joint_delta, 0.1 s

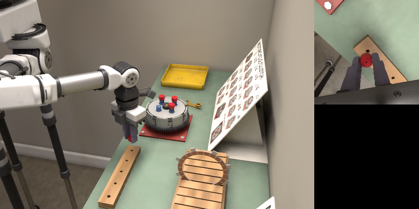R joints 78 101 -92 130 -83 81 -10, 598 -79 77, 0 0 -100, 88 -47 0, 20. Torso joints 642. Base. Camera 895 -813 685, -23 82 -53, 97 25 -3

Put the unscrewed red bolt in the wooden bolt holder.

R500496492499493496498480
